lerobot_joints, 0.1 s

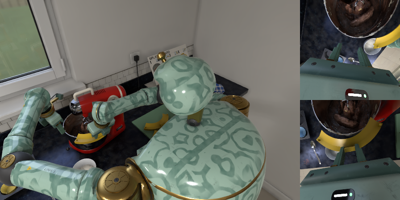R joints 82 -8 -83 85 93 -116 -57, 444 122 216, 41 3 -91, 8 -100 0, 31. L joints 86 41 -76 75 120 -106 -9, 571 263 242, 12 -15 -98, -96 -25 -8, 50. Torso joints 461. Base. Camera -191 335 899, 62 -50 -61, -63 -78 0
{"right_j1.pos": 81.7, "right_j2.pos": -7.6, "right_j3.pos": -83.4, "right_j4.pos": 84.9, "right_j5.pos": 93.4, "right_j6.pos": -116.5, "right_j7.pos": -57.1, "right_grip.pos": 28, "left_j1.pos": 86.2, "left_j2.pos": 40.9, "left_j3.pos": -76.2, "left_j4.pos": 74.8, "left_j5.pos": 119.8, "left_j6.pos": -105.7, "left_j7.pos": -9.3, "left_grip.pos": 45, "t1.pos": 460.7, "forward.pos": 0.0, "left.pos": 0.0, "turn_left.pos": 0.0}

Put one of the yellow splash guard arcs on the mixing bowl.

{"right_j1.pos": 81.2, "right_j2.pos": -7.3, "right_j3.pos": -82.3, "right_j4.pos": 81.9, "right_j5.pos": 91.7, "right_j6.pos": -114.8, "right_j7.pos": -61.7, "right_grip.pos": 19, "left_j1.pos": 86.2, "left_j2.pos": 40.9, "left_j3.pos": -76.2, "left_j4.pos": 74.7, "left_j5.pos": 119.8, "left_j6.pos": -105.7, "left_j7.pos": -9.4, "left_grip.pos": 45, "t1.pos": 460.8, "forward.pos": 0.0, "left.pos": 0.1, "turn_left.pos": 0.0}
